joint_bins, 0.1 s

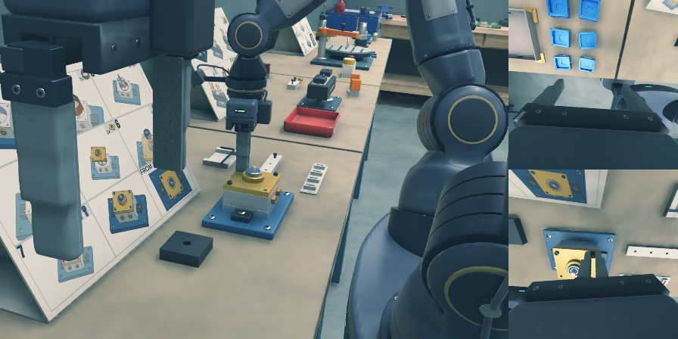R joints -9 22 -5 113 -21 50 9, 402 -203 76, -3 3 -100, 15 -99 -4, 7. L joints -9 -11 -19 97 -23 90 -11, 303 385 284, 0 0 -100, 0 -100 0, 110. Torso joints 530. Base. Camera 167 625 402, 23 -90 -36, -96 -27 7

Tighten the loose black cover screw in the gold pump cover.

121 127 119 130 131 124 166 0 128 128 128 128 128 128 128 255 128 128 128 128
